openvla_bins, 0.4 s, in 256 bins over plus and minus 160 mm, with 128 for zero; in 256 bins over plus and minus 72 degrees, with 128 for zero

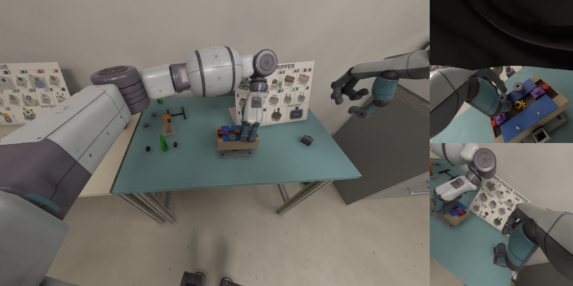R 382 -103 423, 0 63 78, -26 -75 61, 13, tips 24 34 133, 26 82 135, 9 54 93. L 128 -35 588, 0 65 76, 7 -76 65, 20, tips 31 -37 154, 34 -81 155, 7 -74 152. Base. Head 11 51. Camera 562, 0 -63 -77

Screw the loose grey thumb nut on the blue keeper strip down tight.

128 128 128 128 128 128 30 128 128 128 128 128 128 128 128 128 128 127 126 128 79 68 61 122 129 128 127 129 128 129 124 129 128 128 128 128 128
